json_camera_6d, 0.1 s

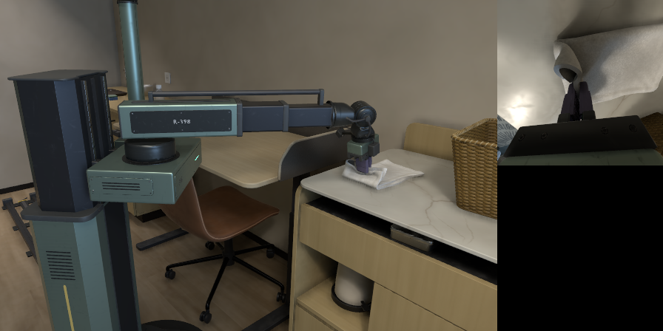R 370 6 1202, 17 87 47, 74 -43 52, 4. Base. Camera 915, 0 -94 -33
{"arm": {"position": [0.370, 0.006, 1.202], "rotation": [-0.650, -0.255, 0.716, 0.740, -0.429, 0.519], "gripper": 0.004}, "base": [0.000, 0.000, 0.000]}

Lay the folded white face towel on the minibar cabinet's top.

{"arm": {"position": [0.370, 0.023, 1.208], "rotation": [-0.650, -0.255, 0.716, 0.738, -0.438, 0.514], "gripper": 0.000}, "base": [0.000, 0.000, 0.000]}
